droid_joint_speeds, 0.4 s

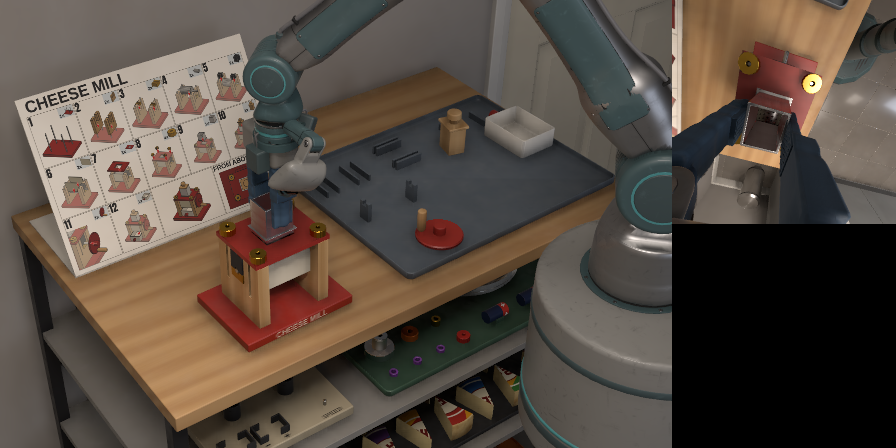R joints -44 30 104 0 46 -49, 413 375 183, -1 0 -100, -100 -5 1, 41. Torso joints 269. Base. Camera -759 1073 1165, 67 -46 -59, -56 -83 1

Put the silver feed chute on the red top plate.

[0.00, 0.00, 0.01, 0.00, -0.01, 0.00, 0.65, 0.000, 0.000, 0.000, 0.000]
